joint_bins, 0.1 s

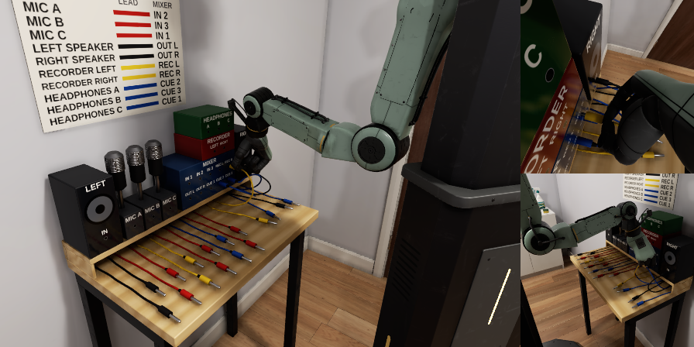R joints -35 3 101 -14 -87 102, 502 262 124, 9 53 -84, 49 -76 -43, 0, tips 22 46 128, 25 65 130, 8 54 76, -14 51 67. Torso joints 789. Base. Camera -464 469 539, 88 -25 -39, -27 -96 2

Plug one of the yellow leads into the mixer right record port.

128 129 127 128 130 130 0 128 128 128 128 128 128 128 128 128 128 128 128 128 128 128 128
